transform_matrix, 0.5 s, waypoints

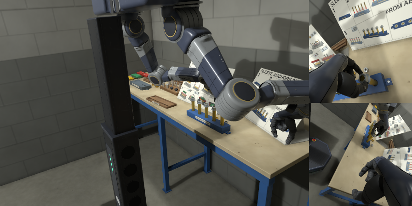R 376 -406 143, 0 0 -100, 14 99 0, 23, tips 16 20 124, 15 73 125, 7 43 74, -10 41 66, -21 39 60. L 433 -45 121, 0 0 -100, -97 -25 0, 11, tips 15 -29 124, 16 -66 125, 6 -43 74, -10 -40 66, -22 -39 60. Base. Camera -358 -833 595, 42 83 -35, 87 -48 -8
right matrix: -0.990 0.138 0.001 0.376 0.138 0.990 -0.005 -0.406 -0.001 -0.004 -1.000 0.143; gripper: 0.023; thumb: 0.016 0.020 0.124; index: 0.015 0.073 0.125; middle: 0.007 0.043 0.074; ring: -0.010 0.041 0.066; little: -0.021 0.039 0.060
left matrix: 0.252 -0.968 0.000 0.433 -0.968 -0.252 0.002 -0.045 -0.002 0.000 -1.000 0.121; gripper: 0.011; thumb: 0.015 -0.029 0.124; index: 0.016 -0.066 0.125; middle: 0.006 -0.043 0.074; ring: -0.010 -0.040 0.066; little: -0.022 -0.039 0.060
base: 0.000 0.000 0.000

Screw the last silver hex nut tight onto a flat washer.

right matrix: -0.990 0.138 0.001 0.376 0.138 0.990 -0.006 -0.406 -0.001 -0.006 -1.000 0.143
left matrix: 0.218 -0.976 -0.002 0.432 -0.976 -0.218 0.002 -0.045 -0.003 0.001 -1.000 0.120; gripper: 0.000; thumb: 0.016 -0.040 0.122; index: 0.017 -0.055 0.122; middle: 0.006 -0.043 0.071; ring: -0.010 -0.040 0.063; little: -0.021 -0.039 0.057
